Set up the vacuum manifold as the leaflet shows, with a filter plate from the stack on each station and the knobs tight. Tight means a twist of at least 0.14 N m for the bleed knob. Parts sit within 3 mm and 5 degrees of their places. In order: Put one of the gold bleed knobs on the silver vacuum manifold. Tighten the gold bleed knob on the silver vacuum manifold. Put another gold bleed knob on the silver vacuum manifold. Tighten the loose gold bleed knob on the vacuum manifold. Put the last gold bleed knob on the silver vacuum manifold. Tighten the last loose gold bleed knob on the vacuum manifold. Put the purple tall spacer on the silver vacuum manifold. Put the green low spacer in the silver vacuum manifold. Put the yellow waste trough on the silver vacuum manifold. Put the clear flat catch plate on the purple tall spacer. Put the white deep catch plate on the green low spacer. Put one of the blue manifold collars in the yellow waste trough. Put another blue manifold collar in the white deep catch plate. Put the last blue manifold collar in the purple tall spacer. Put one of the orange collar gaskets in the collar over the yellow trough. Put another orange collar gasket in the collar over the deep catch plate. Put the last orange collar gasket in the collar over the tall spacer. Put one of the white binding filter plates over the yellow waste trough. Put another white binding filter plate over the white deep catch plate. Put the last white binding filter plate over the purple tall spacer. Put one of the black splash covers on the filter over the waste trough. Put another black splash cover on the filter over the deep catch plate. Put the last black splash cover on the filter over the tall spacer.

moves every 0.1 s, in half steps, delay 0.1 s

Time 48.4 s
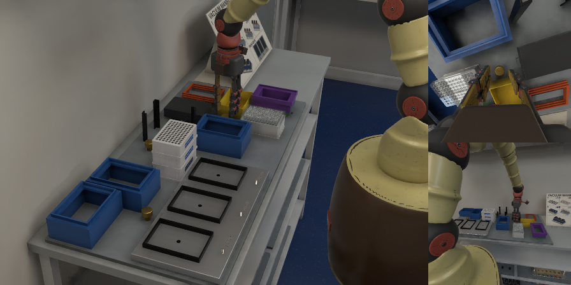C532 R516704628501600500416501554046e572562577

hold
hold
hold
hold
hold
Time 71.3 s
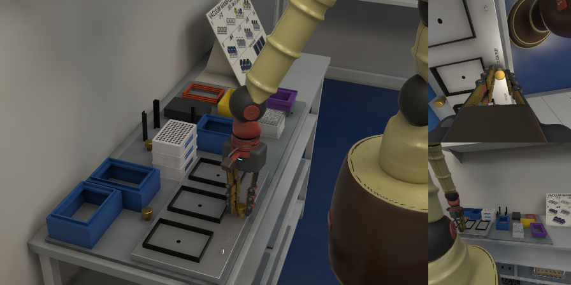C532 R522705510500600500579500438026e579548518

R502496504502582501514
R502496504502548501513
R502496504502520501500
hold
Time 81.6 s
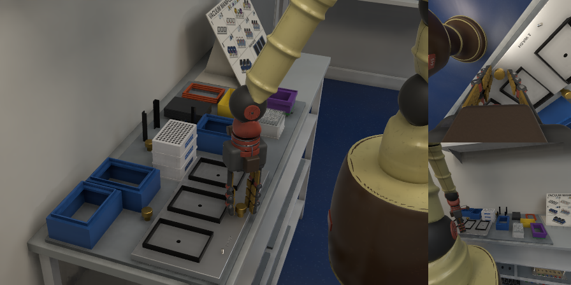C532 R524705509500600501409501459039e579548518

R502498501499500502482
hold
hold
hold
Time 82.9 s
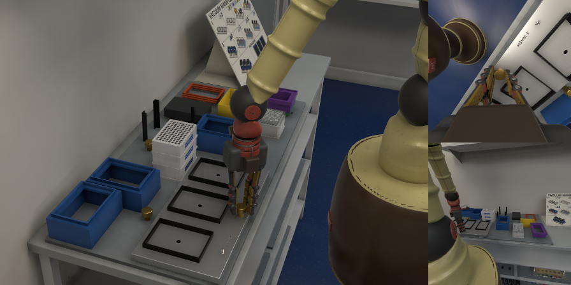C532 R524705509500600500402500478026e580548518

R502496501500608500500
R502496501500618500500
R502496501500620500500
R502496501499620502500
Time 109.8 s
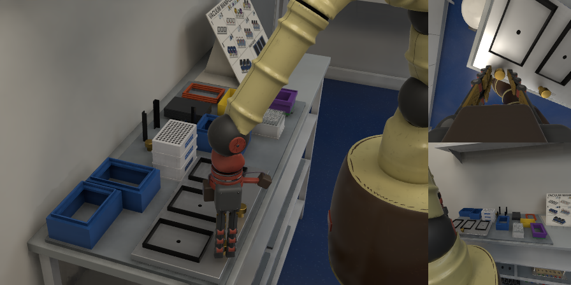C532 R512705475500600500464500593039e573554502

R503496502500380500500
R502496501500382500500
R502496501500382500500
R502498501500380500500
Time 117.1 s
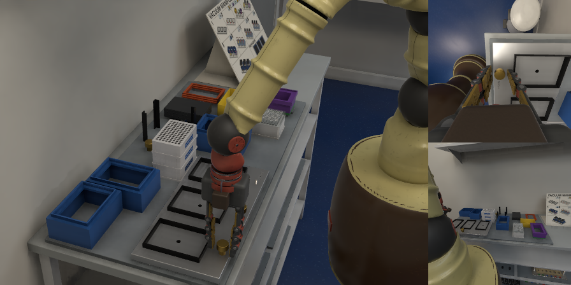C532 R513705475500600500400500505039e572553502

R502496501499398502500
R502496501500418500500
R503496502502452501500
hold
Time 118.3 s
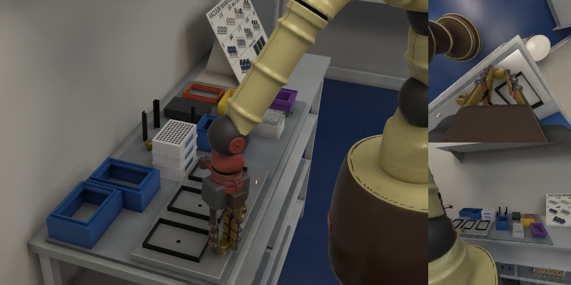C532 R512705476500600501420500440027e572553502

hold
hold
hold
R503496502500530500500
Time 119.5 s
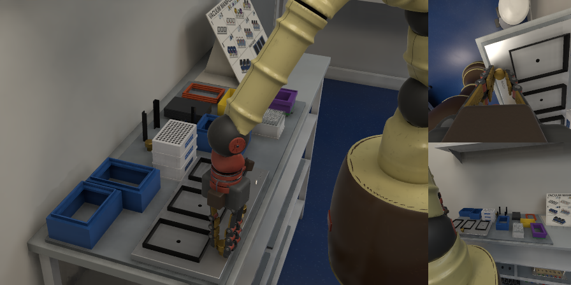C532 R512705475500600500428500569026e572553502

R504494500499618502500
R502494501500618500500
R502494501498620499500
R502494501498620499500
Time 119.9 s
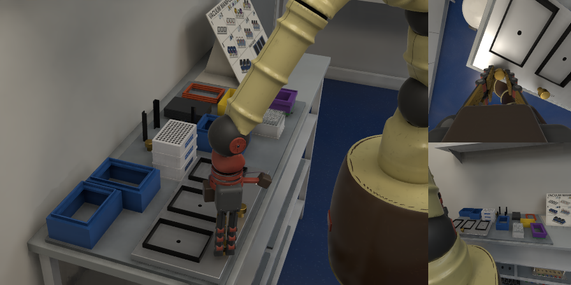C532 R511705475500600500503500600026e572553502

R502494501499620502500
R502494501499620502500
R502494501499620502500
R502494501498618499500
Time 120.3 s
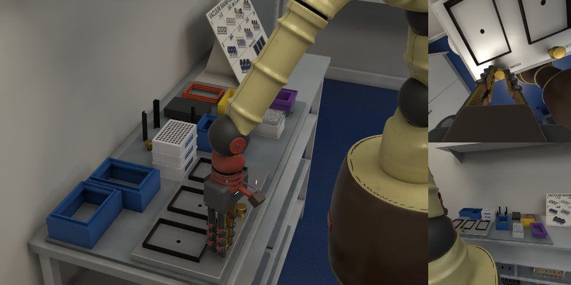C532 R510705475500600500576500565026e572553502

R502494501497618501500
R502494501499620502500
R502494501500622500500
R502494501500622500500
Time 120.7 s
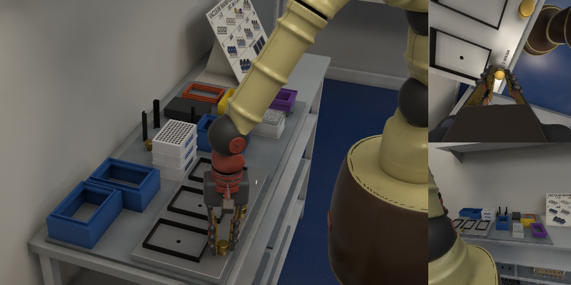C532 R510705476500600500599500488027e572553502

R502496501499618502500
R502496501499604502500
R502498501499584502515
R502498501500550500512
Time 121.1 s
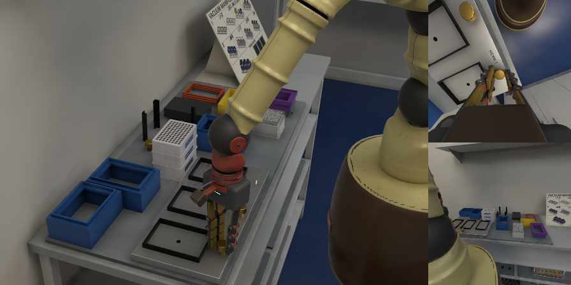C532 R511705477499600500567500426027e572553502

hold
hold
hold
hold
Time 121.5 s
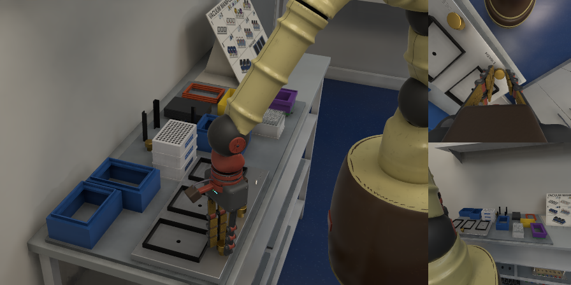C532 R511705477500600500560500420035e572553502

hold
hold
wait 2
R502484504
R501468505500498500500
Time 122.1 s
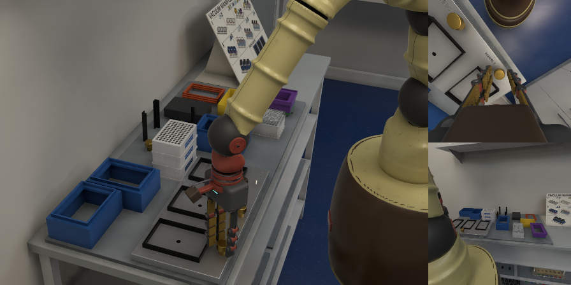C532 R511704477500600500560500420039e572553502

R497444512499490502500
R492428521500482500507
R486430536500470500500
R480446549500458500500
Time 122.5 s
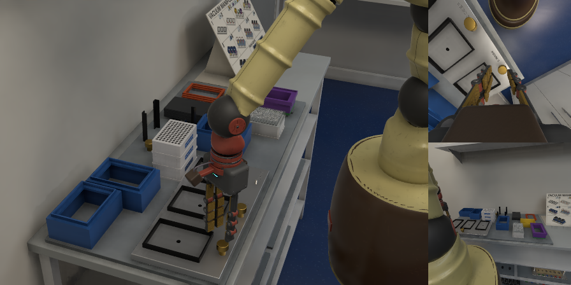C532 R509692481499600500569501428039e578547507

R474468563500446500500
R465478574500436500500
R461484584501424498500
R459486592502418501500
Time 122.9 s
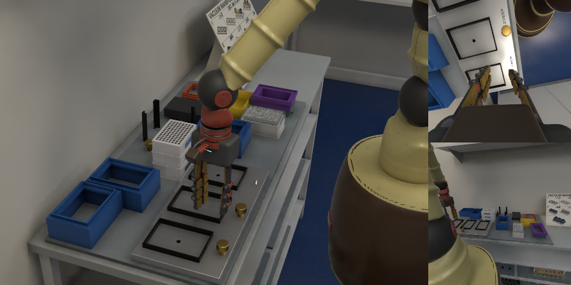C532 R502687494500600499593500464046e578546513

R457484595502414501500
R459484596502414501500
R459484596502412501500
R456484597501412503500
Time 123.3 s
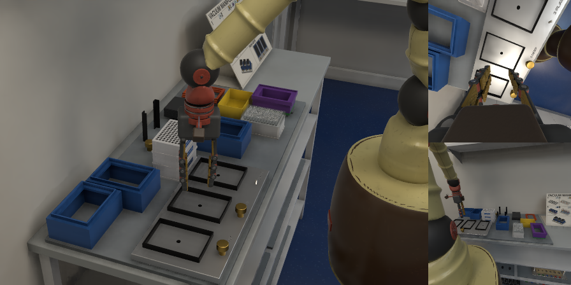C532 R493685513500600499597501523046e574547521

R458482598502414501500
R457478600502414501500
R456478597502414501500
R456482597501412503500
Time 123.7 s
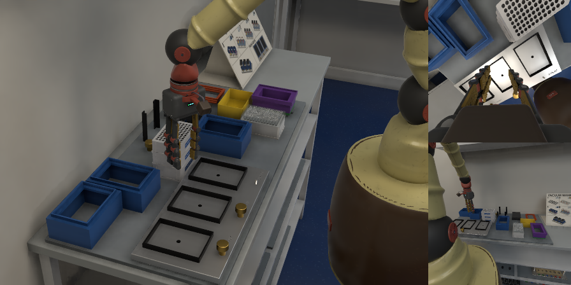C532 R484681532500600498566501575046e569549529

R458484594503412502500
R458484594503414502500
R455482594502414501500
R455482599502414501500
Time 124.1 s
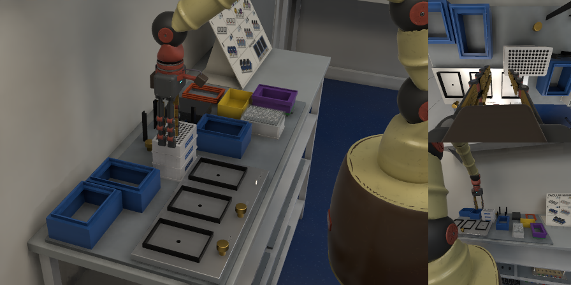C532 R475679551500600498512502599046e563552537

R455482599501414503500
R457482595501414503500
R462486591502416501500
R463492585503422502500
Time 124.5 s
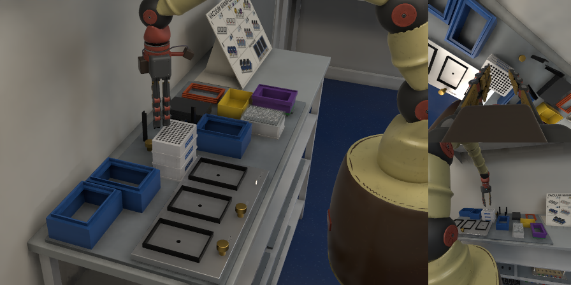C532 R467676570501600498453502588046e557558546

R468506574502432501500
R470522561501444503500
R478546545502456501500
R485562533503468502500
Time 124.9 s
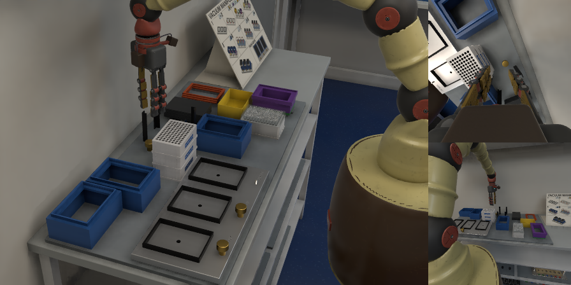C532 R461680584501600498422502562046e550566554

R491574518503480502500
R498578508501490503500
R502574501
R504562500
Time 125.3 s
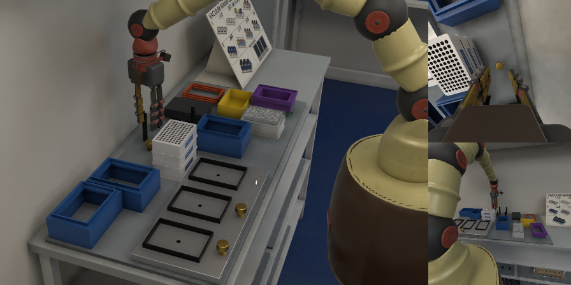C532 R460696587501600499416501554046e545574557

R503542499
R503526499
hold
hold
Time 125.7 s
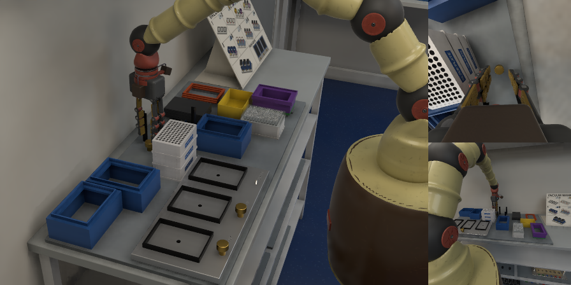C532 R460703587500600499416501554046e543577557

hold
hold
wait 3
R502498497
R503496495
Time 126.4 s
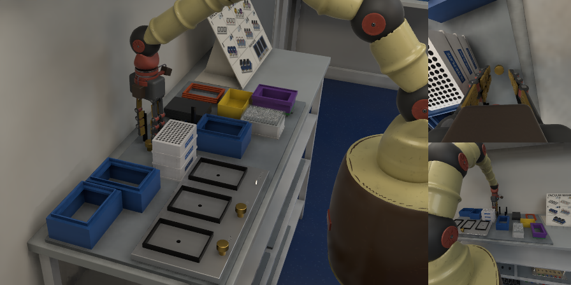C532 R460703587500600499416500554046e543577557

hold
hold
hold
R501510498
R501524498503500499500
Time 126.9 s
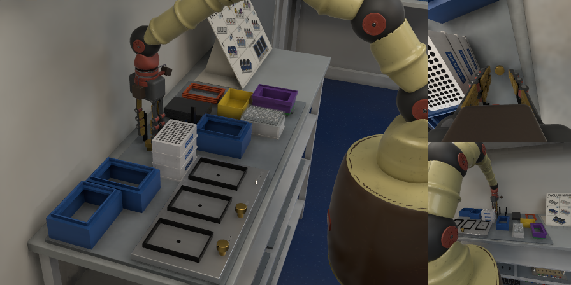C532 R460703587500600499416500554046e543577557

R501532498
R501526498502500501500
R503518499
R503510499
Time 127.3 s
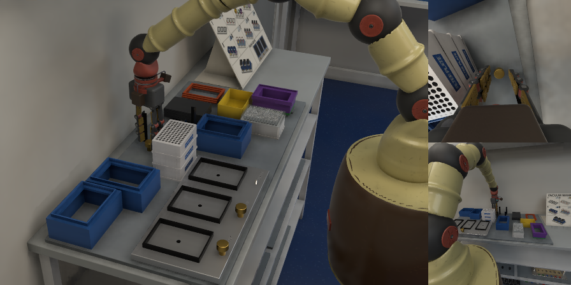C532 R460710587500600500416500554046e541581557

hold
R501498498
hold
R504496498500500500475
hold
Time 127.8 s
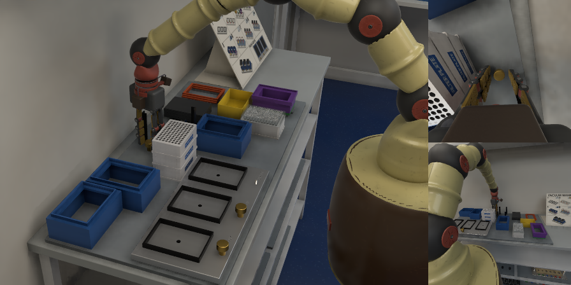C532 R460711587500600500416500554046e541581557

hold
hold
hold
hold
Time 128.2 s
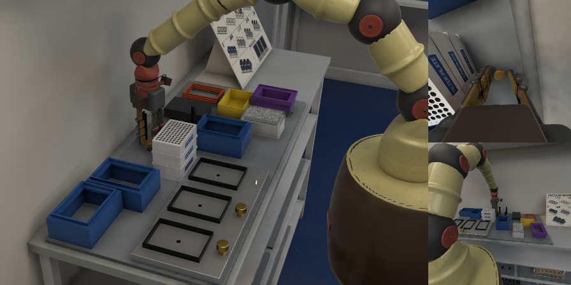C532 R460711587500600500416500554037e541581558

hold
hold
hold
hold
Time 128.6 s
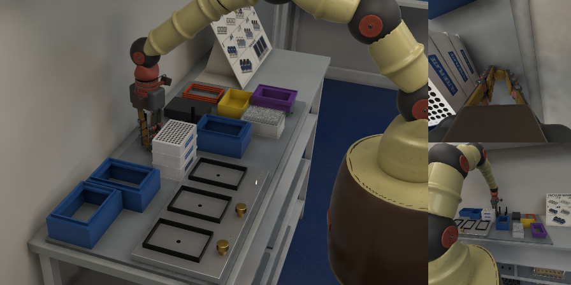C532 R460711587500600500416500554026e541581558

R501492498
R501482498
R501472498
R502468497
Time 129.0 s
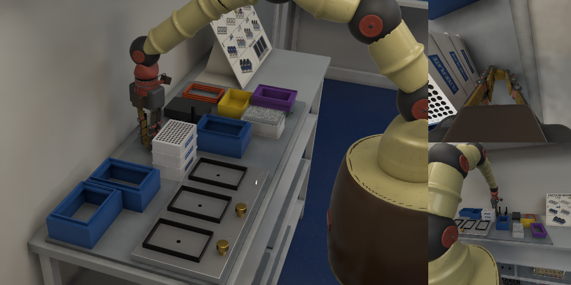C532 R460708587500600500416500554026e542580557

R504470498
R501474498
R501482498
hold
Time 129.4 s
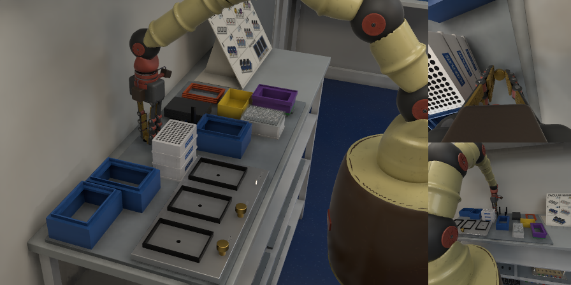C532 R460704586500600500416500554026e543578557

hold
R503496499
hold
R503492499
R503482499
R502466497
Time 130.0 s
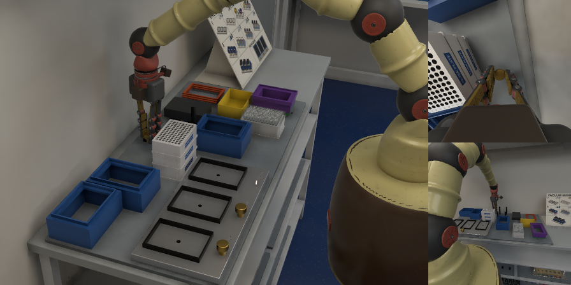C532 R460703587500600500416500554026e543577557

R505438496500498500500
R511416493500494500500
R524398487500486500500
R538396479500478500500
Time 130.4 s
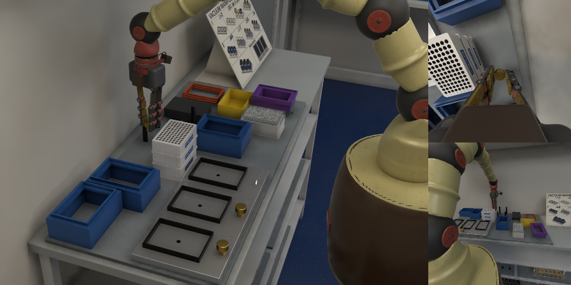C532 R462689585500600500414500550026e549568554

R551402470500470500500
R563418461499460497500
R580448452499450497500
R592478448499444497500
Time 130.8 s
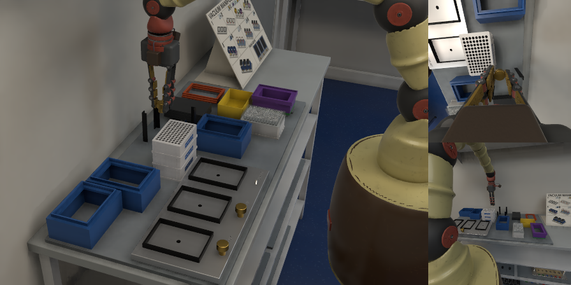C532 R474673579499600501403499526026e562554548

R602502442499438497500
R603510441499436497500
R604514439499436497500
R604516439498436499500
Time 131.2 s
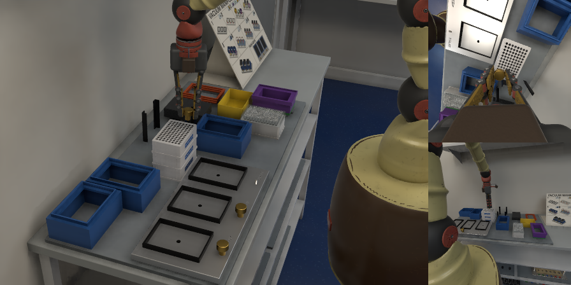C532 R494675567500600501402500482026e577545541

R604516439498436499500
R604518439498436499500
R603518441499436497500
R599520443501438498500
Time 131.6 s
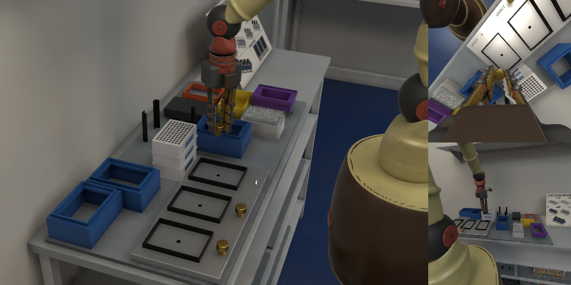C532 R515679555499600501419500441026e591540535

R589524448498444499500
R577532453498450499500
R562546463498460499500
R551558470498470499500
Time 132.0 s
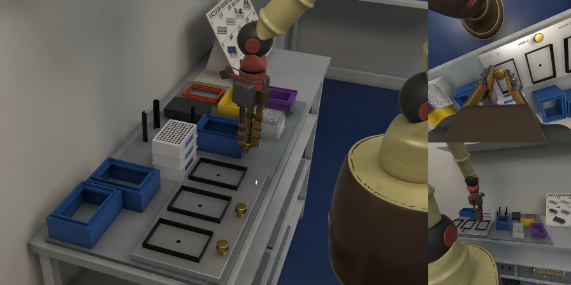C532 R530686546499600501445500416026e598538531

R536564482498480499500
R522560490500486500500
R512544496
R508526498
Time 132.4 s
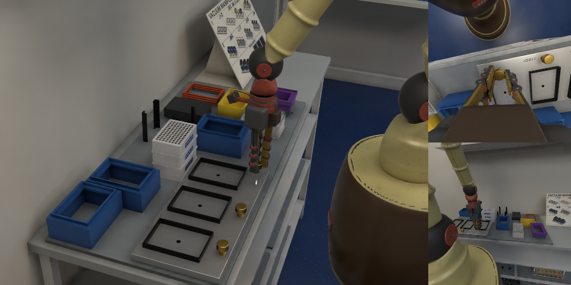C532 R535699543500600500455500411026e592542532

R506510501
hold
hold
hold
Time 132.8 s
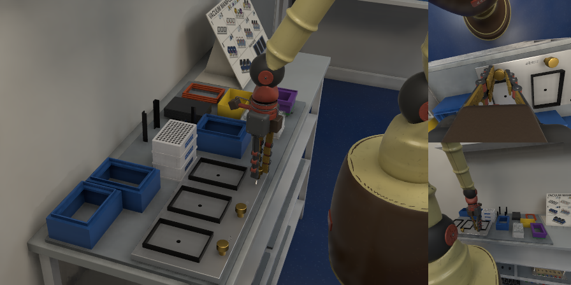C532 R536700543500600500455500411026e592543532

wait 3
R501496503
hold
hold
R503498502
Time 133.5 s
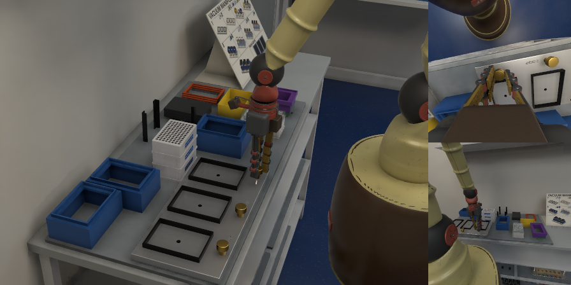C532 R535700543500600500454500411026e591543532

hold
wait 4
R500502500
R497506501
R500506500
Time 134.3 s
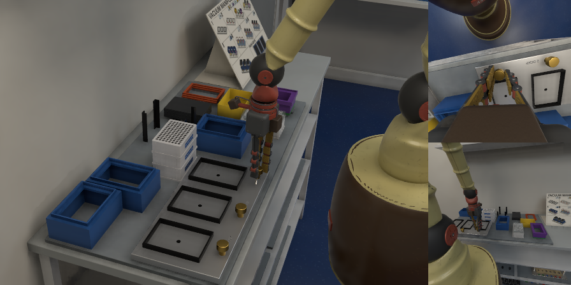C532 R535701543500600500455500411026e590543532

R502504501
R502506501
R502508501
hold
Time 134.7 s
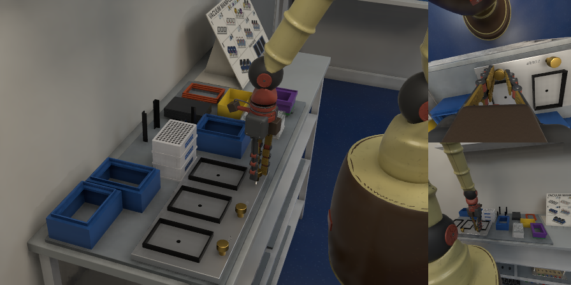C532 R535703543500600500454500411026e589544532

R502500501
hold
hold
R502500501
R502506501
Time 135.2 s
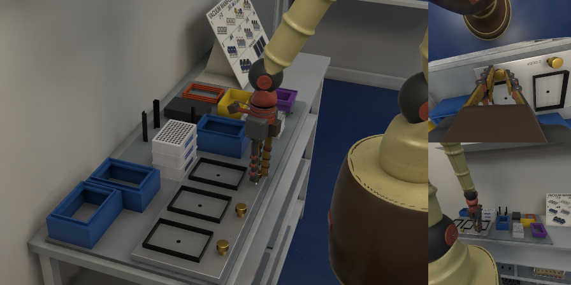C532 R535703543500600500455500411026e588545533

R502508501
R501506503500502500500
R500500500499516502500
R501500503499536502500
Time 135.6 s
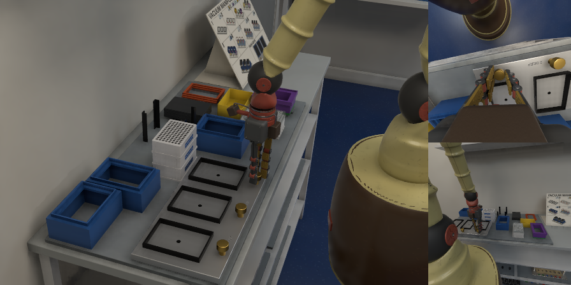C532 R535705543500600501453501411026e587545533

R502500501499570502500
R502498501499600502500
R501498503499616502500
R501498503499620502500
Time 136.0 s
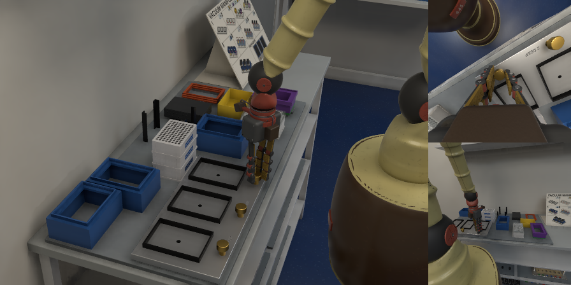C532 R536705542500600501415500448026e587545533

R502498501499620502500
R502498501499620502500
R502498501499620502500
R501498503499620502500
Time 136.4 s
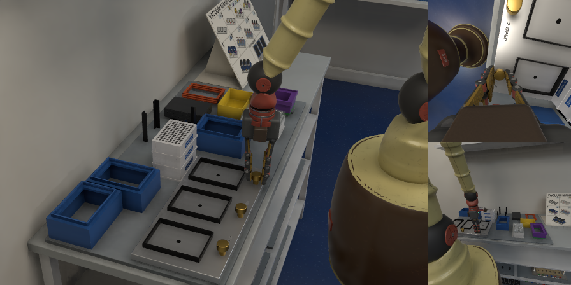C532 R535705541500600500404500529026e587545533

R501498503499620502500
R501498503499618502500
R501498503500618500500
R501498503500620500500
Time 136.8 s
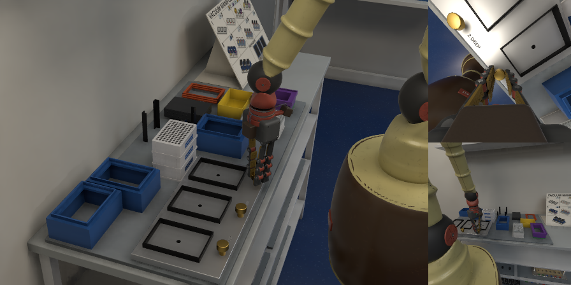C532 R535705541500600500457500590026e587545533

R502498501502620501500
R502500501501620503500
R502500501499618502500
R502500501500618500500
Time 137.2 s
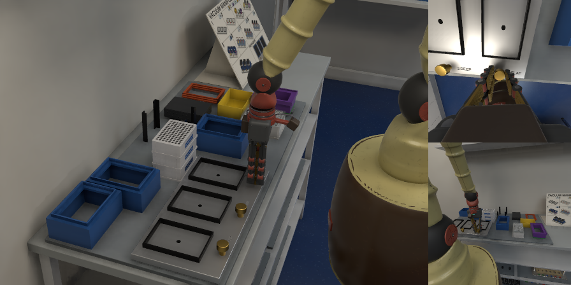C532 R534705541500600500539500592026e587545533

R500500500500620500500
R502500501500620500500
R502498501500620500500
R502498501500620500500
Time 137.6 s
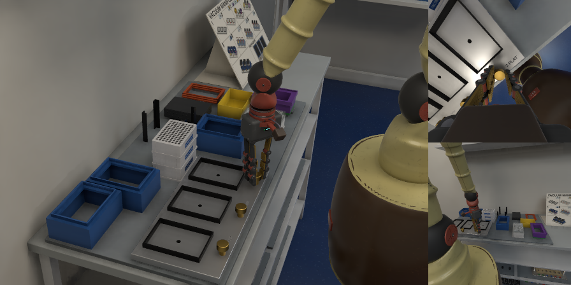C532 R533705542500600500594500533026e587545533

R502498501500620500500
R502498501500618500500
R500498500500618500500
R500498500500620500500
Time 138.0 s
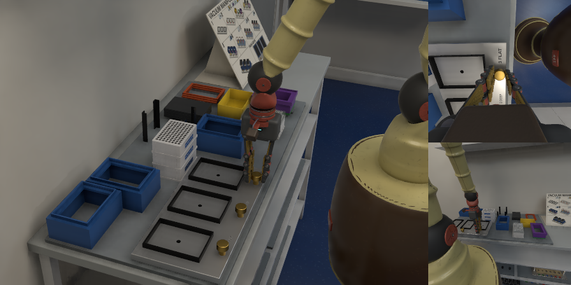C532 R533705543500600500588500453026e587545533

R500498500499620502500
R502498501499614502500
R501498503500588500500
R501500503500558500514
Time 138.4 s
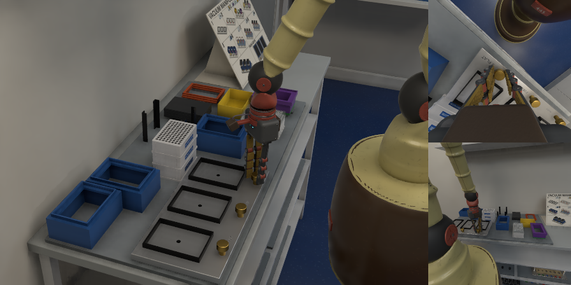C532 R534705543500600500527500404026e587545533

R501500503500530500513
hold
hold
hold
